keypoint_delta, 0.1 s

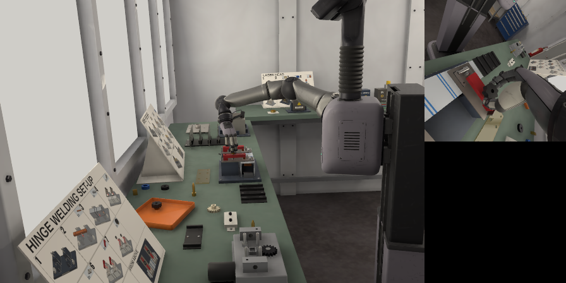R 60 436 1530, 0 100 0, 16 0 -99, 26, tips 12 19 104, 20 58 105, 5 56 105, -9 34 54. Base. Camera 1403, -1 25 97, 100 5 0

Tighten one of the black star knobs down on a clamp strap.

R501500500519500482481500519t505535485i497481494m499482492r500500498 B500500500
